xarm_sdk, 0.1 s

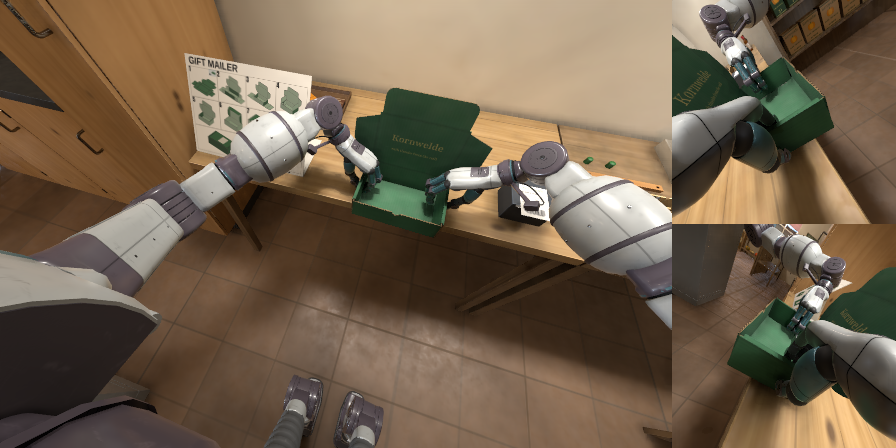R 686 -151 825, 0 19 -98, 4 98 19, 28, tips 22 43 152, 28 92 152, 6 91 152. L 697 108 801, 0 -4 -100, 3 100 -4, 4, tips 22 -55 151, 30 -79 154, 7 -80 153. Base. Head 18 59. Camera 174 20 1436, 49 16 -86, 31 -95 0
right.set_servo_cartesian([686.4, -151.0, 824.9, 169.3, -0.2, 177.8])
right.set_gripper_position(201)
right.move_thumb(21.7, 43.0, 151.6)
right.move_index(28.2, 92.2, 152.0)
right.move_middle(6.3, 90.9, 152.2)
left.set_servo_cartesian([696.9, 108.4, 801.4, -177.6, -0.1, 178.4])
left.set_gripper_position(25)
left.move_thumb(22.2, -55.4, 151.2)
left.move_index(30.1, -79.0, 153.6)
left.move_middle(6.9, -79.6, 152.7)
base.move(0.0, 0.0, 0.0)
head.move(17.9, 59.4)

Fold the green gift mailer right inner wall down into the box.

right.set_servo_cartesian([687.1, -148.9, 812.4, 176.0, -0.4, 177.8])
right.set_gripper_position(188)
right.move_thumb(21.9, 44.9, 151.3)
right.move_index(28.3, 92.4, 152.0)
right.move_middle(6.7, 90.5, 151.9)
left.set_servo_cartesian([696.1, 109.5, 793.4, -178.0, -0.1, 178.4])
left.set_gripper_position(4)
left.move_thumb(25.7, -76.8, 141.2)
left.move_index(29.7, -68.2, 150.6)
left.move_middle(6.1, -72.4, 149.6)
